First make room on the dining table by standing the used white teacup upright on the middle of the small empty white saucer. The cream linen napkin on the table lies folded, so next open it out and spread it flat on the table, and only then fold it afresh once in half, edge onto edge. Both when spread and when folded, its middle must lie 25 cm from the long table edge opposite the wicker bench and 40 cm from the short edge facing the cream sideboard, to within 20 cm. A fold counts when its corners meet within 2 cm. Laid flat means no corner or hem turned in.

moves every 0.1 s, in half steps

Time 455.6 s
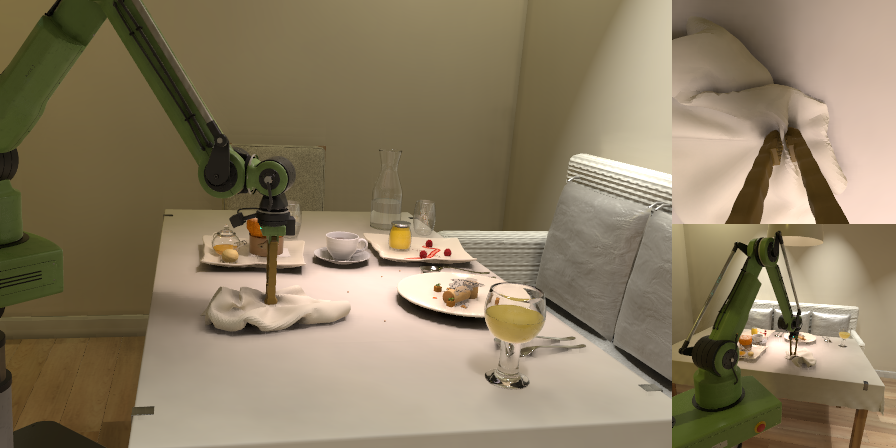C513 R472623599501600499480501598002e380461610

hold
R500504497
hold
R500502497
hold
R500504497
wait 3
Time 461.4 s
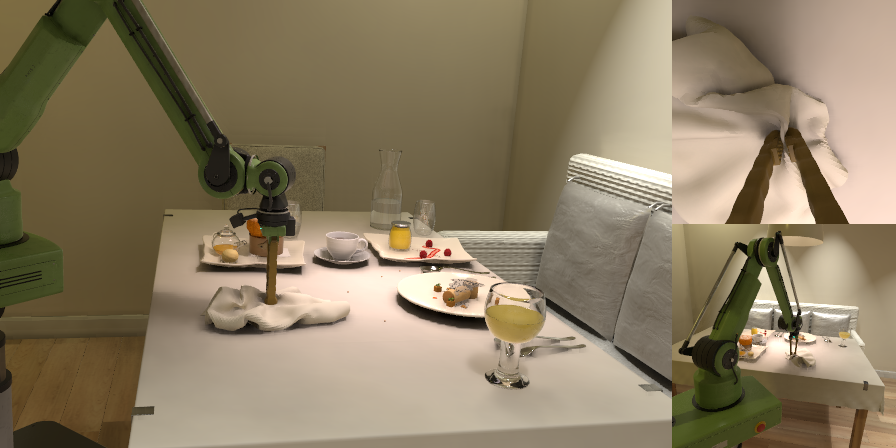C513 R472623599500600500480500598003e380461610

hold
hold
hold
hold
hold
hold
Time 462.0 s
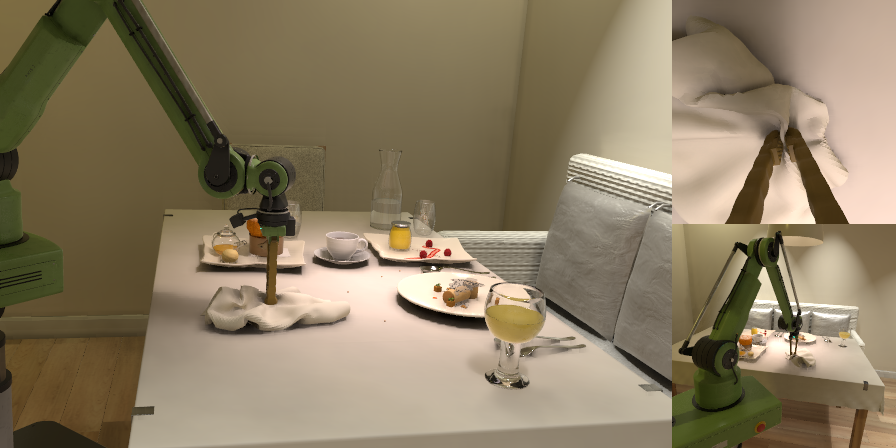C513 R472623599500600500480500598003e380461610

R498502499500500500490
hold
hold
hold
R500492497
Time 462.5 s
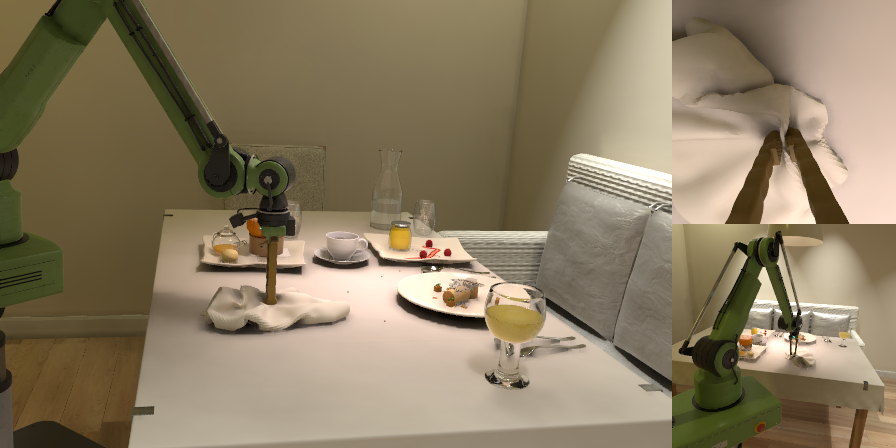C513 R472623599500600500480501598001e380461610

R501478498
R500462497
R499452494
R500448490
R503450484
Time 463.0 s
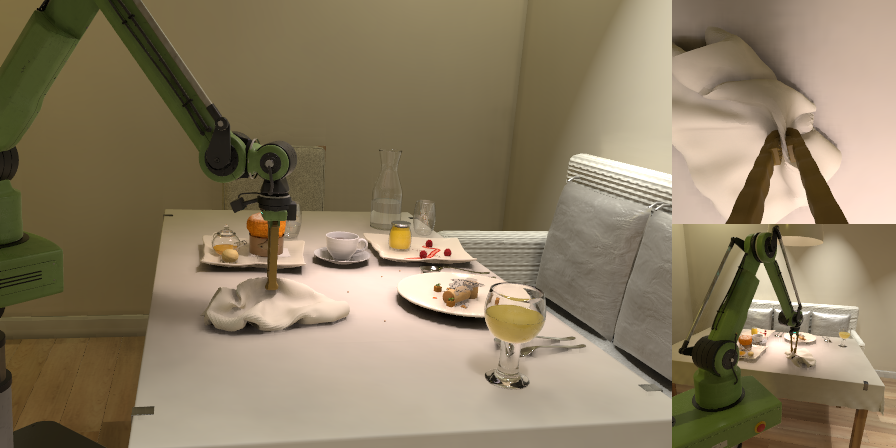C513 R473614599500600500480500598006e374456611

R506452479
R509454476
R510460475
R511464470
R512466463
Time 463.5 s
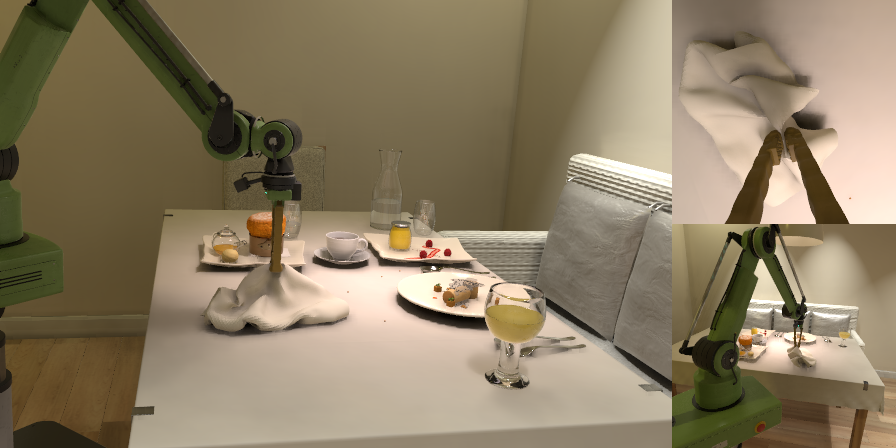C513 R475603593500600500480500598004e368453610

R511468458
R495506509
hold
hold
R499498494
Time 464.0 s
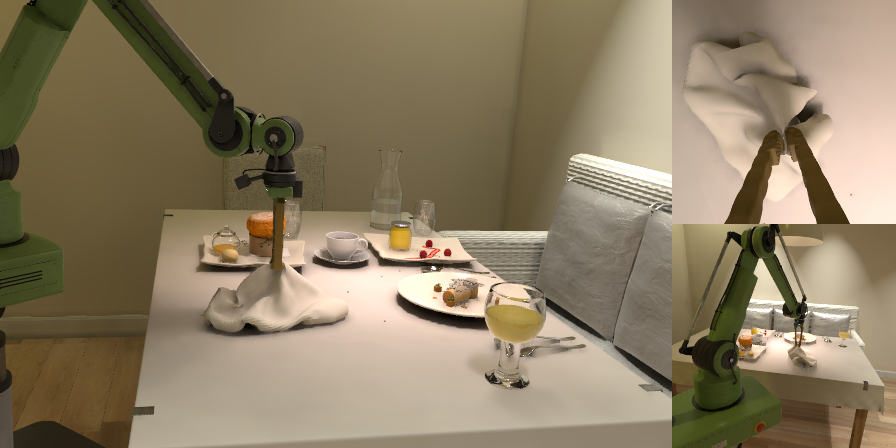C513 R475602592500600499480501598000e368453610

hold
hold
hold
hold
hold
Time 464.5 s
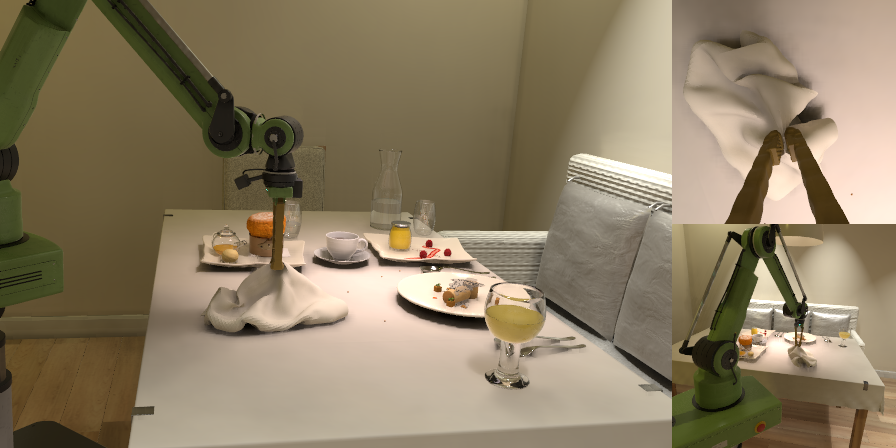C513 R475602592500600500480501598000e368453609

hold
hold
hold
hold
hold
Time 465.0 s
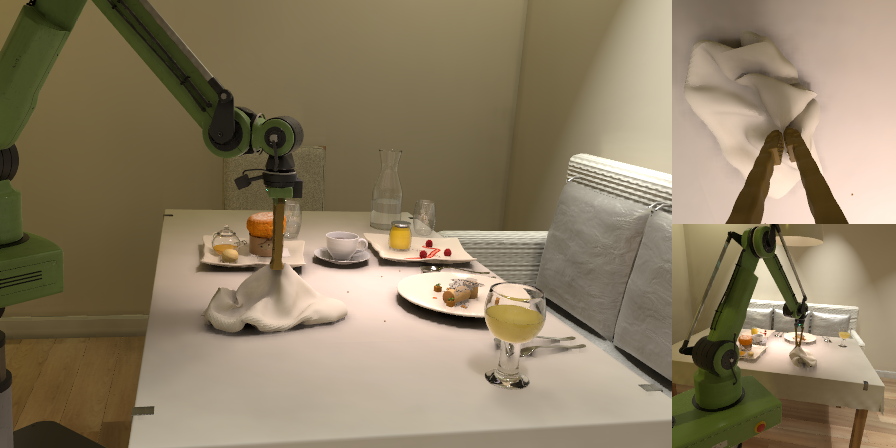C513 R475602592500600500480501598004e368453609

hold
hold
hold
hold
hold
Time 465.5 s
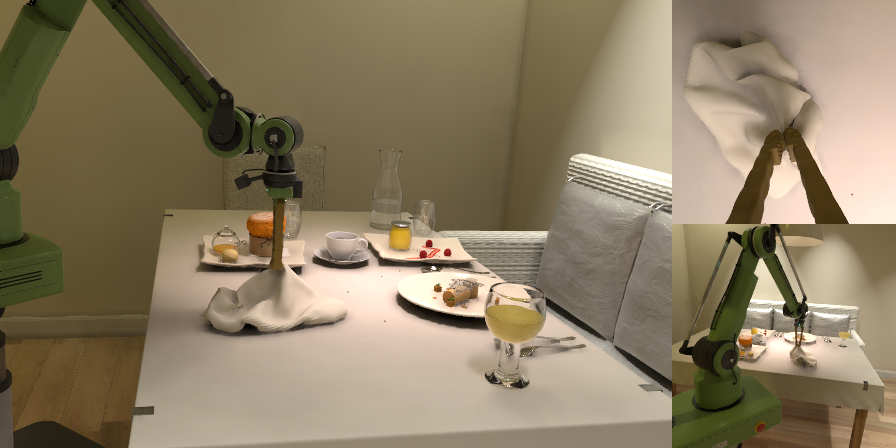C513 R475602592500600500480501598001e368453609

hold
hold
hold
hold
hold
